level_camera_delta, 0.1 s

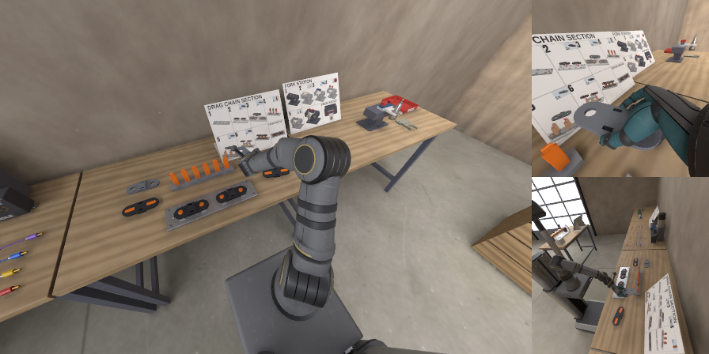R -83 551 616, -51 67 54, 72 0 69, 35, tips 13 6 105, 13 69 105, 5 38 52. Base. Head -26 49. Camera 686, 0 75 66, 100 0 0

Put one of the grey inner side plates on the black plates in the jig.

R475512473500477500485t500515499i501486498m500500500 B500500500 E501500
